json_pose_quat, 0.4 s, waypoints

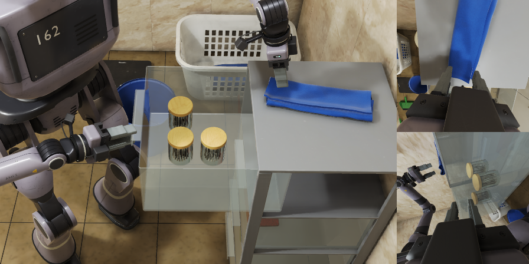R 287 42 185, 26 94 -21, -6 -20 -98, 27. L 484 402 297, 20 16 -97, 62 -79 -1, 50. Camera 1005 -475 1258, -43 47 -77, 71 70 3
{"right": {"position": [0.287, 0.042, 0.185], "rotation": [0.623, -0.771, 0.105, -0.082], "gripper": 0.027}, "left": {"position": [0.484, 0.402, 0.297], "rotation": [0.046, -0.937, -0.324, -0.120], "gripper": 0.050}}

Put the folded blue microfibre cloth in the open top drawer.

{"right": {"position": [0.282, 0.043, 0.187], "rotation": [0.621, -0.773, 0.097, -0.084], "gripper": 0.056}, "left": {"position": [0.483, 0.403, 0.297]}}
